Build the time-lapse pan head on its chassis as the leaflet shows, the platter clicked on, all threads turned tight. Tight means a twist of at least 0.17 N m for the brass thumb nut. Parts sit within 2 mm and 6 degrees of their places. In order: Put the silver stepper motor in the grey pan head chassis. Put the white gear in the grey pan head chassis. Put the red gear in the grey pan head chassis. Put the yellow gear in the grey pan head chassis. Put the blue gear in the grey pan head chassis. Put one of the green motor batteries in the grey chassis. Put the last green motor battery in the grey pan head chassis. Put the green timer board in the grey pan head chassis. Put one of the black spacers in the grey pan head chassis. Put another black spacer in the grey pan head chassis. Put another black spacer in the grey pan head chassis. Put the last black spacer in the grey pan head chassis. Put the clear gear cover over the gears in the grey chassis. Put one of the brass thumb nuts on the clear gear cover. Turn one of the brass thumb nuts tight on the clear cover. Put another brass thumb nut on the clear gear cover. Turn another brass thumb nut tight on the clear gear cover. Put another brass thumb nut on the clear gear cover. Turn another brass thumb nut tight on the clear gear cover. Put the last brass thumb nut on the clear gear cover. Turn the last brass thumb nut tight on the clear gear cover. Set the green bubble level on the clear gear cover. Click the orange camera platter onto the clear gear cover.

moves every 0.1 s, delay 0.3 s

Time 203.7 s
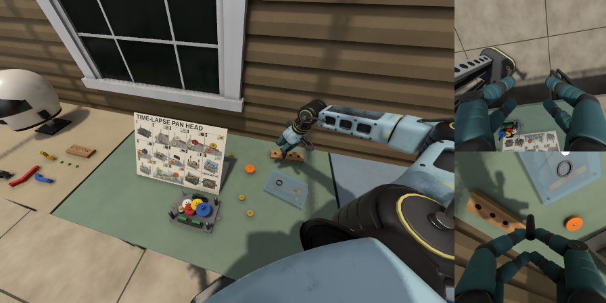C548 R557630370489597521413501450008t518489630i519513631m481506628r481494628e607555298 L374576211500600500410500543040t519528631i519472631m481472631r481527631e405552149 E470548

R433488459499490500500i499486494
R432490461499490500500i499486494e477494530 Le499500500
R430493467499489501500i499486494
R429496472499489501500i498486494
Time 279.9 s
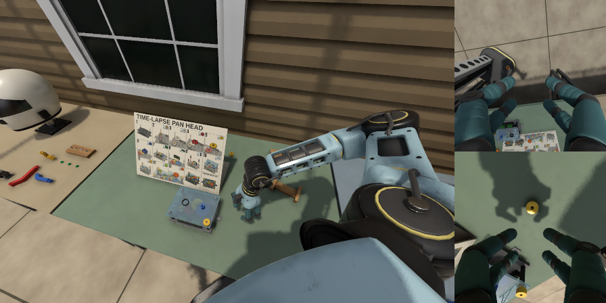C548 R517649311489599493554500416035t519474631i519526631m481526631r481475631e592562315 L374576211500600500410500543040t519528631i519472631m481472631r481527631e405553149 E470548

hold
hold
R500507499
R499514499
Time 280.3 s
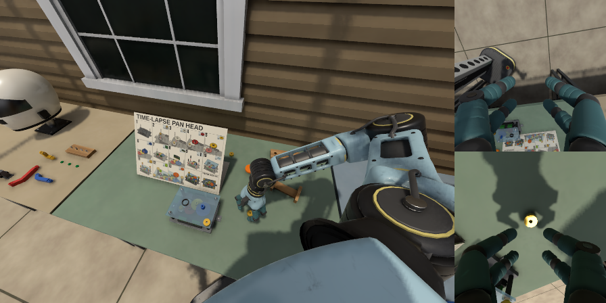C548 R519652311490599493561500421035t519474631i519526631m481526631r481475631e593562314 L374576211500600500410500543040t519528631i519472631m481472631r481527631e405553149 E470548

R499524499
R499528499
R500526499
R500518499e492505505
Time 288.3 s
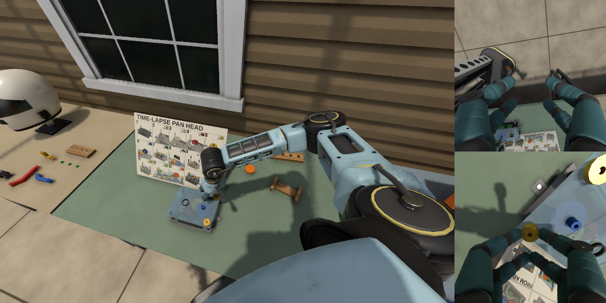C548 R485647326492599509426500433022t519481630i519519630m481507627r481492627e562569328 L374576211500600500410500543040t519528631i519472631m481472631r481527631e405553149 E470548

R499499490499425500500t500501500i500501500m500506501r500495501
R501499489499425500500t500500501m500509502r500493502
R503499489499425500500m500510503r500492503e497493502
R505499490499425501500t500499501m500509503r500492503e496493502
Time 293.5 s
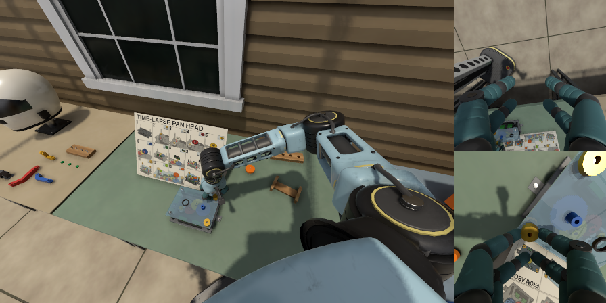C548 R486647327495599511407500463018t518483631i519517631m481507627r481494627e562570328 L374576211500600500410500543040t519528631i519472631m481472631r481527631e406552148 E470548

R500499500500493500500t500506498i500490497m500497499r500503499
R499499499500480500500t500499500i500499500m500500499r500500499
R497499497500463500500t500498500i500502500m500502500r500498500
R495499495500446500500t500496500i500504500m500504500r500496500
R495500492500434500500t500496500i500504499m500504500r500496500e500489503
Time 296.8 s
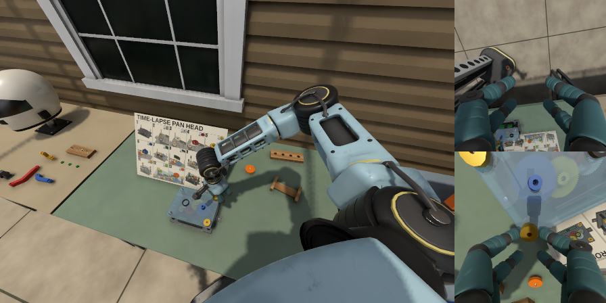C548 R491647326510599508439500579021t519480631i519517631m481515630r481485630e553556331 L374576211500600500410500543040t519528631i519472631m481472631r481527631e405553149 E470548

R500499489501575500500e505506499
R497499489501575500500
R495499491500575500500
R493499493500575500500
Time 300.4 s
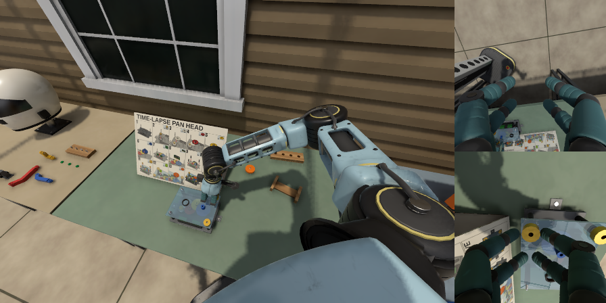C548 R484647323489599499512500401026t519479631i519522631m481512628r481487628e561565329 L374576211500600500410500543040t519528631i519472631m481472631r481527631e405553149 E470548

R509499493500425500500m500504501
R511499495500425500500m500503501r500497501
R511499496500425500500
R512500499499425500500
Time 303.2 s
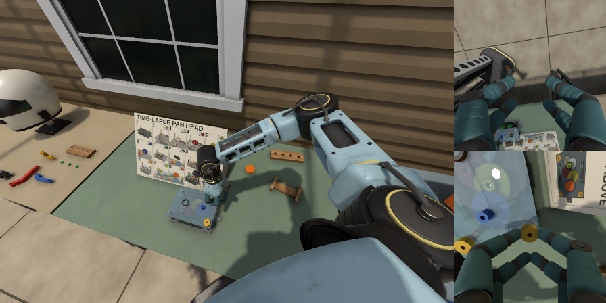C548 R491647320510599492565500576018t518482630i519516630m481506627r481494627e556560331 L374576211500600500410500543040t519528631i519472631m481472631r481527631e405553148 E470548

R490499500501575501500
R490499502501575501500e508504498
R491499504501575500500e506501499
R492499506500575500500
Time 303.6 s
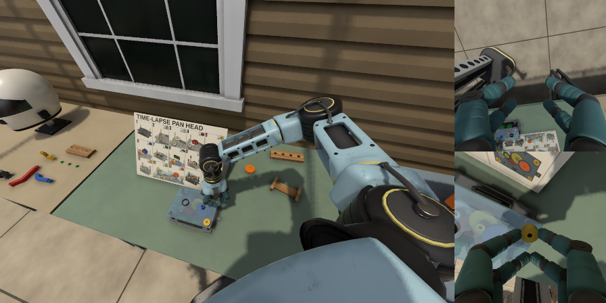C548 R488647319501599488600499499018t518483630i519517630m481506627r481494627e559563330 L374576211500600500410500543040t519528631i519472631m481472631r481527631e405553149 E470548

R494499508500574500500
R496499510501574500500
R498499510501575500500
R500499511501575500500
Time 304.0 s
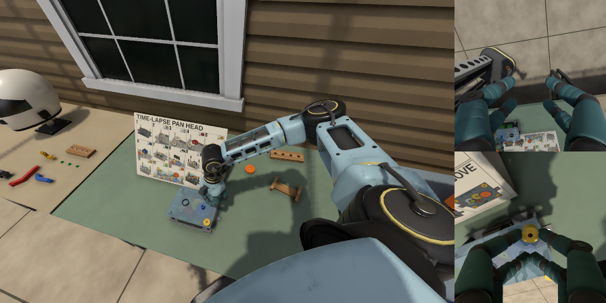C548 R485647320491599492564500423018t518483630i519517630m481506627r481494627e561564329 L374576211500600500410500543040t519528631i519472631m481472631r481527631e405553149 E470548

R502499511501575500500e501505499
R505499510501575500500
R506499509501573500500t500508497i499481492
R507499507501564500500
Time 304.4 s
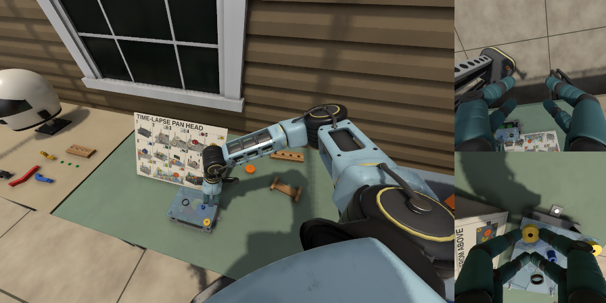C548 R484647324489599502482500402018t518483630i519517630m481506627r481494627e562567329 L374576211500600500410500543040t519528631i519472631m481472631r481527631e405553149 E470548

R506499505501551500500
R505499503501533500500
hold
Rt500510497i499483493
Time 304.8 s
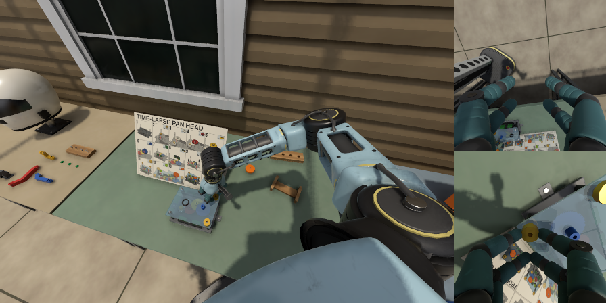C548 R485647327494599510417500444018t518483630i519517630m481506627r481494627e562569328 L374576211500600500410500543040t519528631i519472631m481472631r481527631e405553149 E470548

hold
hold
hold
R499499500500486500500t500505498i500491497m500498499r500503499
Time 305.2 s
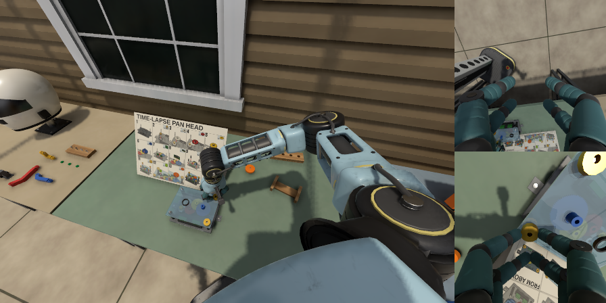C548 R486647327496599512407500463018t518482630i519517630m481506627r481494627e562570328 L374576211500600500410500543040t519528631i519472631m481472631r481527631e405553149 E470548

R498500498500471500500t500499500i500499500m500500501r500499500e500492502
R496500496500452500500t500498500i500502500m500502500r500498500
R495500494499438500500t500497500i500504500m500504500r500496500
R496500491499429500500
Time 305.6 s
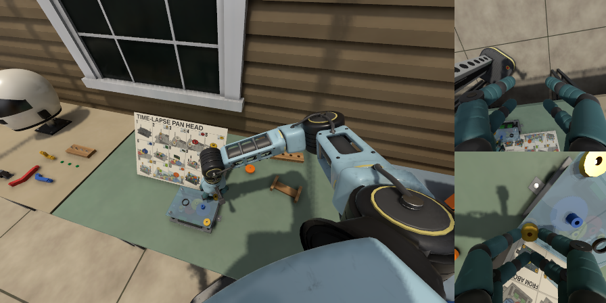C548 R485647327494599511415500447020t519481630i519518631m481507627r481493627e562570328 L374576211500600500410500543040t519528631i519472631m481472631r481527631e405553149 E470548

R498499490499426500500
R500499489500426500500m500506501r500494501e497492502
R501499489500426500500m500508503r500492503e495490503
R503500490499425501500i500501500m500508503r500492503
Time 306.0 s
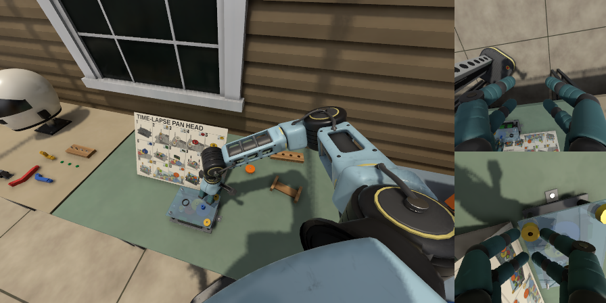C548 R484647324489599504469500405026t519479630i519521631m481510627r481490627e562567328 L374576211500600500410500543040t519528631i519472631m481472631r481527631e406553148 E470548

R505500490499425500500m500506502r500494502
R507500491499425500500t500499501m500505502r500495502
R509499493499425500500m500504501r500496501
R511499495499425500500r500497501e493494502
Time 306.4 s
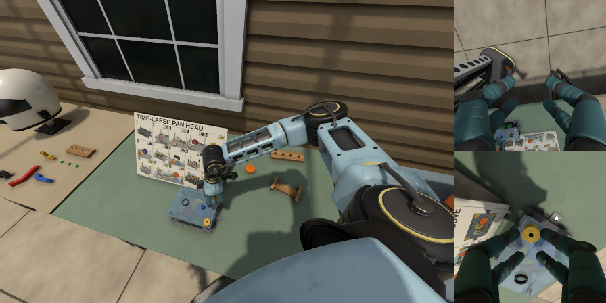C548 R485647320491599493561500421027t519479630i519522631m481518630r481481630e561564329 L374576211500600500410500543040t519528631i519472631m481472631r481527631e405553149 E470548

R511499497499425501500e493493502
R512499499499425501500e491493502
R511499501499425500500m500501500e491494502
R511500503500425500500r500499500e490493502
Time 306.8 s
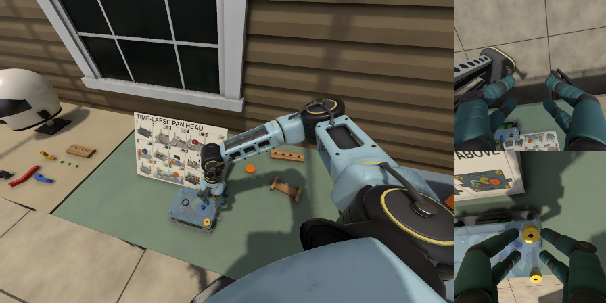C548 R487647319499599488599500485028t519478631i519522631m481521631r481478631e559563330 L374576211500600500410500543040t519528631i519472631m481472631r481527631e405553149 E470548

R510500506500425500500
R508500508500426500500
R507499509499426500500
R504499509499426500500
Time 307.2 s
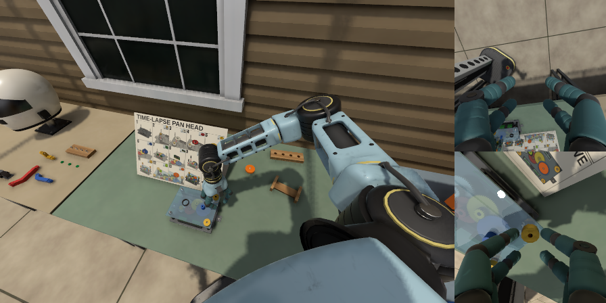C548 R491647320508599491575500566028t519478631i519522631m481522631r481478631e556560331 L374576211500600500410500543040t519528631i519472631m481472631r481527631e406553148 E470548

R502499510499425500500e494492501
R500500510500425500500e493491501
R498500510500427500500t500505500i500496500m500496500r500505500e496491501
R497500508500436500500e498491501
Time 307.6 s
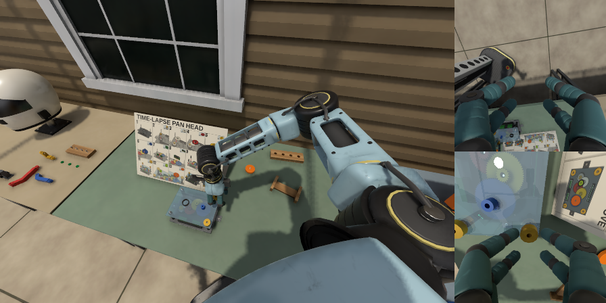C548 R492647324512599501487500599028t519478631i519522631m481522631r481477631e554559331 L374576211500600500410500543040t519528631i519472631m481472631r481527631e406553148 E470548

R497499505500451500500t500505500
R500499502500481500500t500500499i500496500m500496500r500504500
R503499499500512500500t500505498i500495499m500496499r500505499
R505500496500541500500t500510496i500488496m500489496r500511496
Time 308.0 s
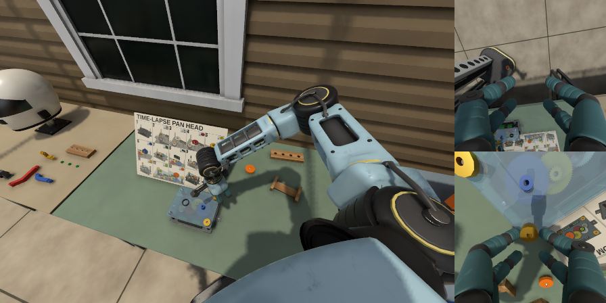C548 R491647326508599509427500568023t519480632i519519631m481519631r481482631e553555331 L374576211500600500410500543040t519528631i519472631m481472631r481527631e405553149 E470548

R505500493500559500500t500515495i500482493m500483493r500517493
R504499490501569500500i500483493m500486494
R502499489501574500500t500515495i500483493m500490496e503508499
R500499489501575500500t500514495m500494497e503507499
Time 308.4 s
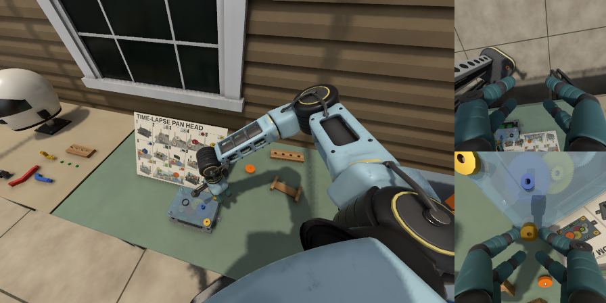C548 R492647325511599506454500589019t519481631i519516630m481510628r481491628e553556331 L374576211500600500410500543040t519528631i519472631m481472631r481527631e405553149 E470548

R497499490500575500500e505506499
R495500491500575500500e506506499
R493499492501576500500
R492499494501576500500
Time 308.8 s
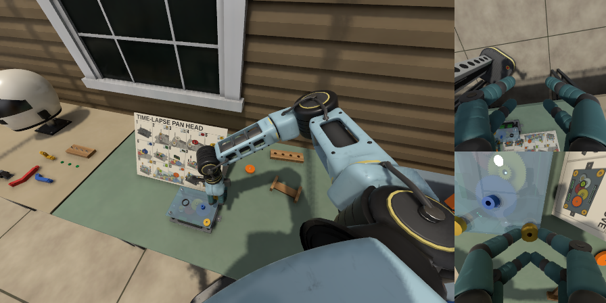C548 R492647321511599494547500588018t518482631i519516630m481506627r481494627e554559331 L374576211500600500410500543040t519528631i519472631m481472631r481527631e405553149 E470548

R491499496501575500500
R490499498501575501500
R490500500501575501500
R490499503501576501500i500481492e508504498
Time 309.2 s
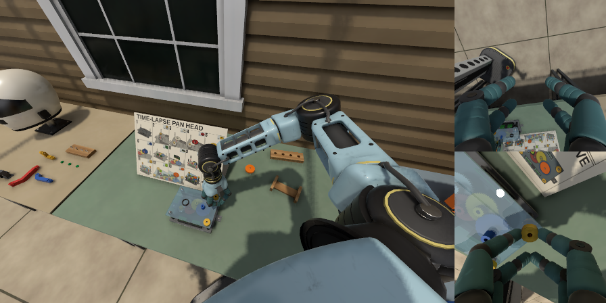C548 R489647319505599489595499532018t518483630i519517631m481506627r481494627e557562331 L374576211500600500410500543040t519528631i519472631m481472631r481527631e405553149 E470548

R491499505500576501500e507504498
R493499507500575500500t500511496i500481492m500495498r500506497e507504498
R494499508501575500500e505503499
R496499510501575500500i499482492r500505497
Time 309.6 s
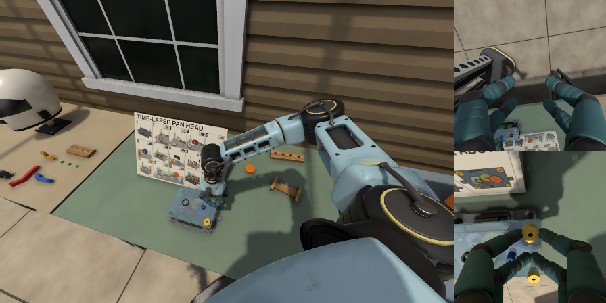C548 R486647319494599490585500448018t518484630i519517631m481506627r481494627e560564330 L374576211500600500410500543040t519528631i519472631m481472631r481527631e405553149 E470548

R498499510501575501500
R500499511501575501500
R503499510501575500500
R505499510501575500500i499480492e500508498
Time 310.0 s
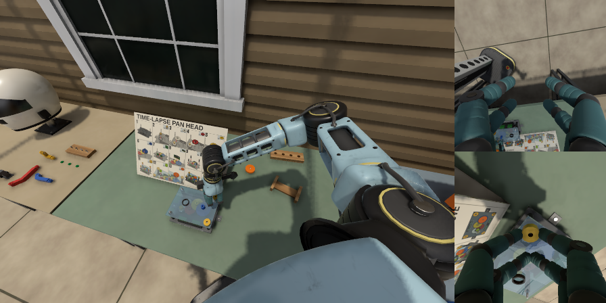C548 R484647323489599498515500401018t518484630i519518631m481507627r481494627e561565329 L374576211500600500410500543040t519528631i519472631m481472631r481527631e405553149 E470548

R506499509501573500500e499506499
R507499507501564500500i499480491m500494497r500506497e498505499
R506499505501551500500
R505499503501533500500
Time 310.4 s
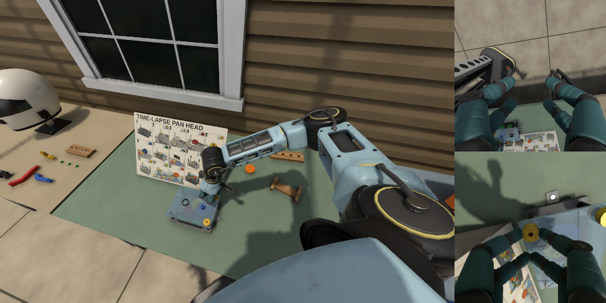C548 R485647326491599508435500424018t518484630i519518631m481506627r481494626e562568328 L374576211500600500410500543040t519528631i519472631m481472631r481527631e405553149 E470548

hold
hold
hold
Ri499480491
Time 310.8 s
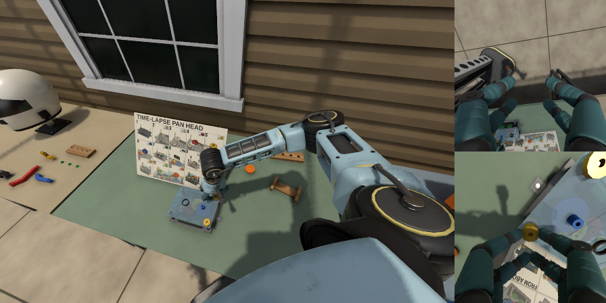C548 R486647327496599512407501463018t518483630i519517630m481506627r481494626e561570328 L374576211500600500410500543040t519528631i519472631m481472631r481527631e405553149 E470548

Ri499480491
R500499500500492500500t500506499i499490497m500497499r500503499
R498500499499480500500t500499500i500501500m500501500r500501500
R496500497499462500500t500498500i500502500m500502500r500498500
R495500495499445500500t500496499i500504500m500504500r500496500
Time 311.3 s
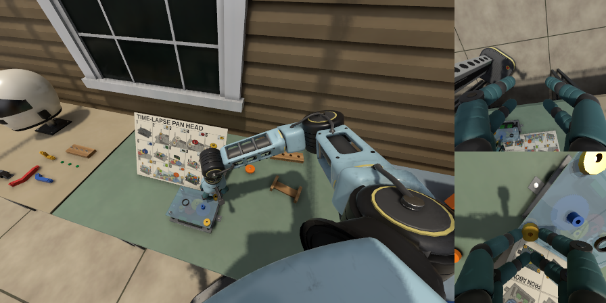C548 R486647327496599512407501463018t518483631i519517630m481506627r481494626e561570328 L374576211500600500410500543040t519528631i519472631m481472631r481527631e405553149 E470548

R495500492499433501500i500503500r500496500e501490502
R496500490499428501500t500498500m500503500e499488503
R498499489499426501500m500505501r500495501
R500499489500426500500m500508503r500492503
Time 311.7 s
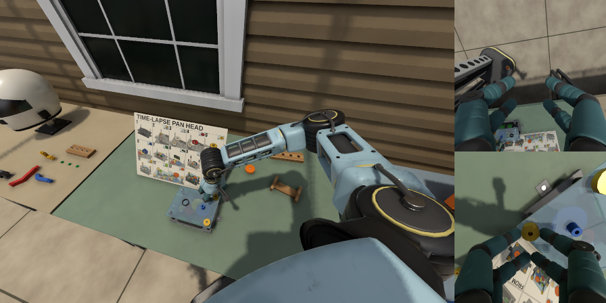C548 R485647326492599508433501426025t518480631i519521631m481509627r481492627e562568328 L374576211500600500410500543040t519528631i519472631m481472631r481527631e405553148 E470548

R502499489500425500500t500499500m500509503r500491503
R505500490499425500500m500508503r500492503
R507500491499425500500r500494502e495493502
R508499492499425501500m500503501e494493502
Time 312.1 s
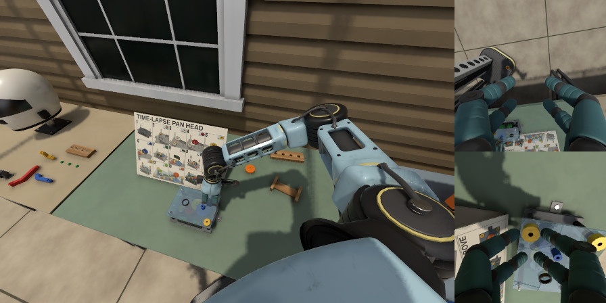C548 R484647323489599499512500401028t518478631i519522631m481515628r481485629e561565329 L374576211500600500410500543040t519528631i519472631m481472631r481527631e405553149 E470548

R510499494499425501500e493494502
R511499495499425500500m500502500e492495502
R511500498499425500500r500499500e492495502
R511499500499425500500e491495502
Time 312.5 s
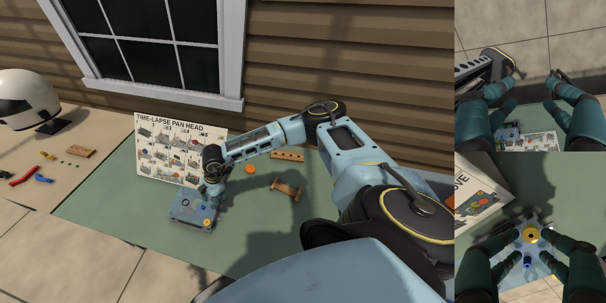C548 R486647319495599490589500454028t518477631i519522631m481521631r481479631e560563330 L374576211500600500410500543040t519528631i519472631m481472631r481527631e406553148 E470548

R511499503499426500500e491493502
R511499505500426500500e491492502
R509500507500425500500
R507500508499425500500
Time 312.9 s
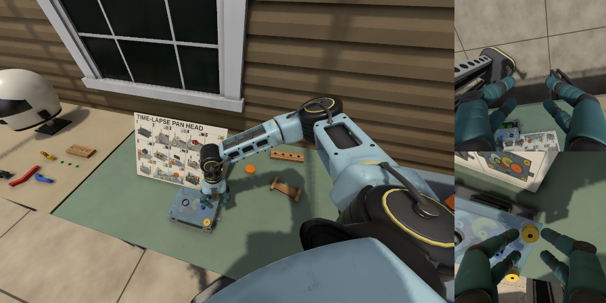C548 R489647319504599488596500528028t518477631i519522631m481523631r481478631e557561330 L374576211500600500410500543040t519528631i519472631m481472631r481527631e406553148 E470548

R505500509499425500500
R503499510499426500500
R502500510500425500500e494491501
R499499510500425500500e495490501
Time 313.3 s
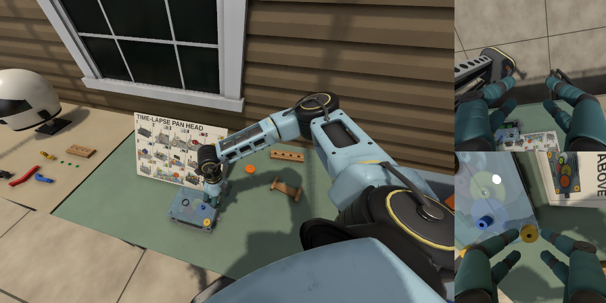C548 R492647321511599495540500591028t518477631i519522631m481523631r481478631e554559331 L374576211500600500410500543040t519528631i519472631m481472631r481527631e406553149 E470548

R497499508500431500500t500504500i500495500m500496500r500505500e496489501
R497499506499442500500
Rr500505500
R501500501500495500500t500498500i500495500m500496500r500505500
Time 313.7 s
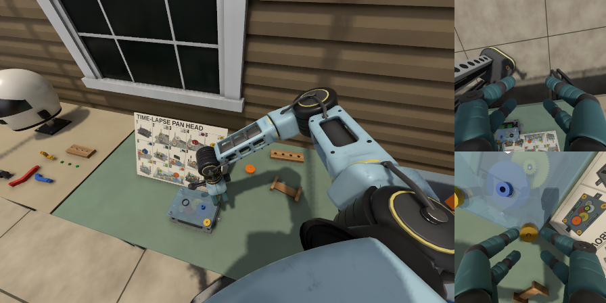C548 R492647326510599507448500585027t518478631i519521631m481522631r481478631e553556331 L374576211500600500410500543040t519528631i519472631m481472631r481527631e406553148 E470548

R503500498500524500500t500498500i500501500m500496500
R505500494501547500500
R506500492501561500500t500503499i500495498m500497499r500504498
R504499490501567500500t500510497i500484494m500489495r500513494
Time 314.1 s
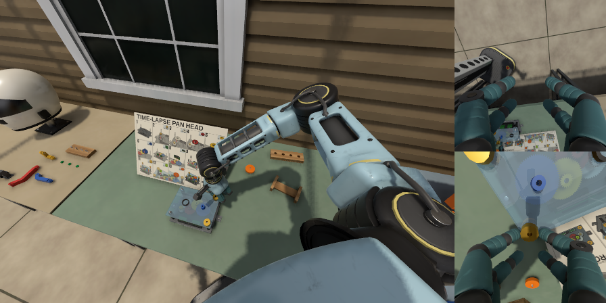C548 R491647326509599509429500570023t518479631i519518631m481518631r481484631e553555331 L374576211500600500410500543040t519528631i519472631m481472631r481527631e405553149 E470548

R503499490500569500500t500516495i500476490m500480491r500521490
R500500489500570500500t500501500i500497499m500499500r500501500e504507499
R498499490500570500500t500507498i500488495m500496499r500503499e504506499
R496499490501570500500t500513495i500479490m500487494r500511494e505505499
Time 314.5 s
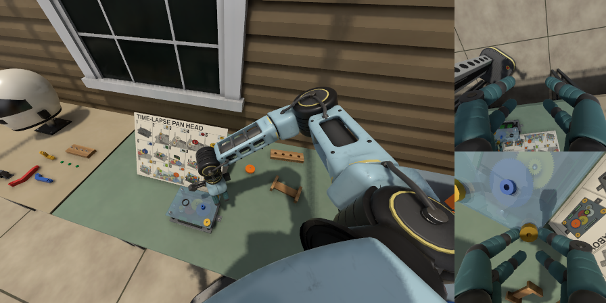C548 R493647323513599500499500600018t518481630i519515630m481508627r481495627e554558331 L374576211500600500410500543040t519528631i519472631m481472631r481527631e406553148 E470548

R494500492501569500500t500515494i500476489m500484492r500516492e506505499
R493500493501569500500t500515494i500475488m500484492r500516492
R492499495500569500500r500515492
R491499497501570501500
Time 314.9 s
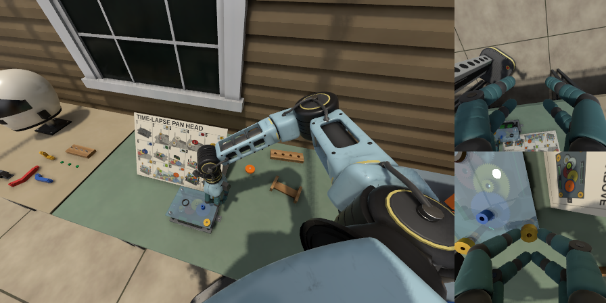C548 R491647320510599492565499576018t518482630i519516630m481507627r481495627e555560331 L374576211500600500410500543040t519528631i519472631m481472631r481527631e405553148 E470548

R490499499501570501500
R490499501501570500500
R491499504500569500500e505502499
R491499506500569500500
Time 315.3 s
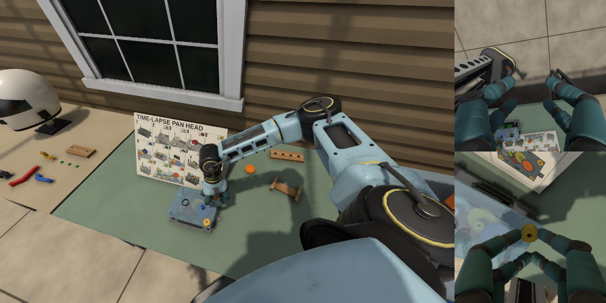C548 R488647319500599488600500496017t518482630i519516630m481507628r481496627e558563330 L374576211500600500410500543040t519528631i519472631m481472631r481527631e405553149 E470548

R493499506501564501500
R495499506501555501500
R497499505501539501500
R498499504501522500500
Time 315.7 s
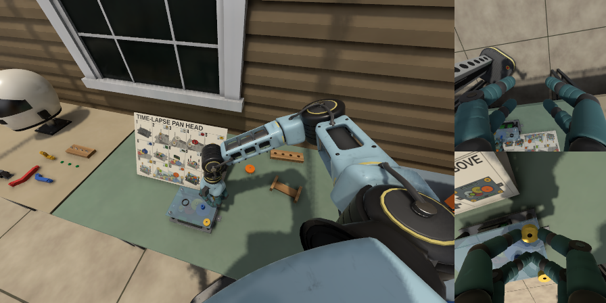C548 R485647320493599491573499432017t518483630i519516631m481507628r481496627e560564330 L374576211500600500410500543040t519528631i519472631m481472631r481527631e405553149 E470548

R499499502
hold
hold
hold
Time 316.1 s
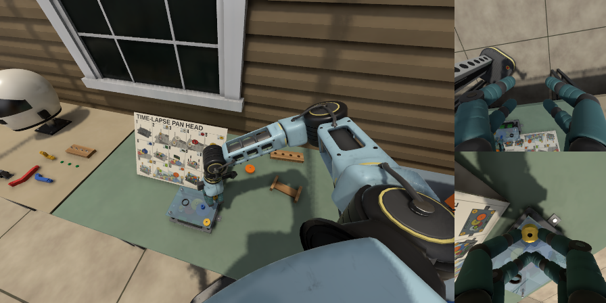C548 R484647321489599495538500408017t518483630i519516631m481507628r481496627e561565329 L374576211500600500410500543040t519528631i519472631m481472631r481527631e405553149 E470548

R500499502500511500500t501514495i499472486m500483491r500516491
R499499504500524500500t501515494i499471485m500482490r500517490
R499499507501541500500i499471485
R500499509501553500500i499471485
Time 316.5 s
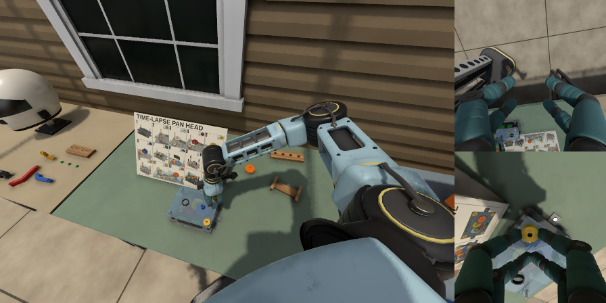C548 R484647321489599496534500406017t518483630i519516631m481507628r481496627e561565329 L374576211500600500410500543040t519528631i519472631m481472631r481527631e405553149 E470548

R502499510502561500500i499471485e501504499
R503499510501564500500e500504499
R505499509501566500500e500505499
R507499508501564500500e499505499
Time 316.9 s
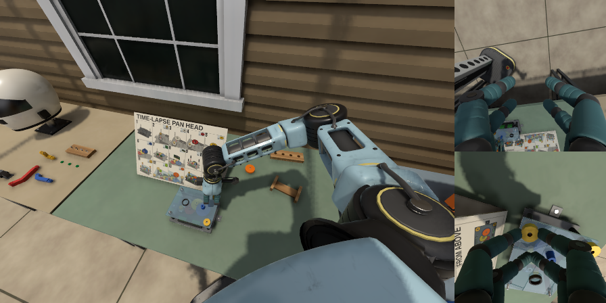C548 R484647324489599502480500402017t519483630i519516631m481506628r481496627e562567329 L374576211500600500410500543040t519528631i519472631m481472631r481527631e405553149 E470548

R507499507501557500500e499505499
R506499505501546500500e498505499
R505499503501529500500e499504499
R503499502
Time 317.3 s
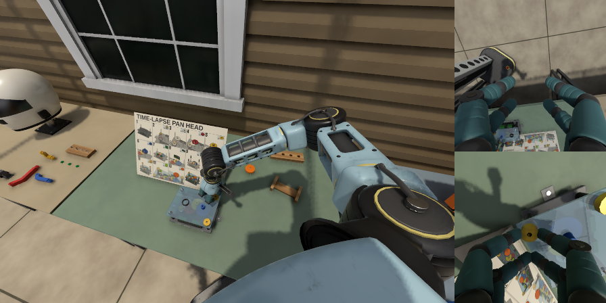C548 R485647326492599509425500434017t519483630i519516630m481506628r481496627e562568328 L374576211500600500410500543040t519528631i519472631m481472631r481527631e405553149 E470548

hold
hold
hold
R500499500500488499500t500513496i500478490m500486493r500513493
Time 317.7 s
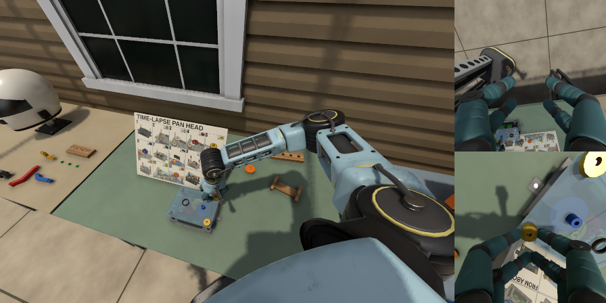C548 R486647327495599511408500462018t518482630i519516630m481506628r481496627e562569328 L374576211500600500410500543040t519528631i519472631m481472631r481527631e405553149 E470548

R498500499500474499500t500504499i500492498m500495498r500505498
R497500497500456500500t500499500i500501500m500501500r500499500
R496500495500442500500t500497500i500503500m500503500r500497500
R496500493500434500500t500496500i500504500m500504500r500496500e500491502
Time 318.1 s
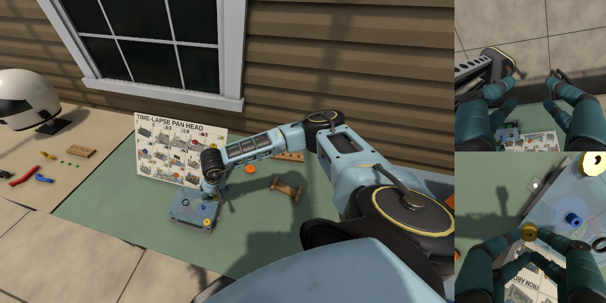C548 R486647327494599510412500452018t518482630i519516631m481507628r481496627e561569328 L374576211500600500410500543040t519528631i519472631m481472631r481527631e405553149 E470548

R497500491500430500500e499489503
R499499490500430501500t500499500
R501499490499429501500t500502500
R503499490499429500500t500501500i500501500m500507501r500491502
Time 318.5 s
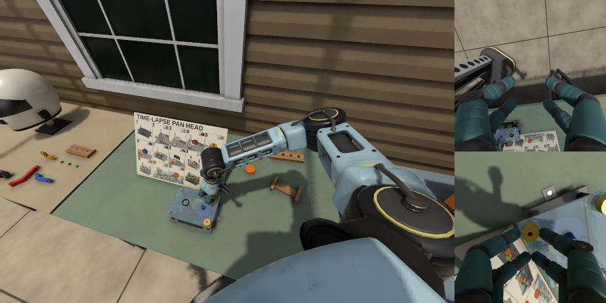C548 R484647325490599506455500411026t518478630i519520631m481510628r481492628e562567329 L374576211500600500410500543040t519528631i519472631m481472631r481527631e405553148 E470548

R504500491500431500500t500503501i500495500m500503503r500494503
R505500492500440500500t500503501i500499500e495494502
R505499494500454500500t500504501i500501500r500499502e494493502
R502499498500482500500t500505500i500501500e498496501
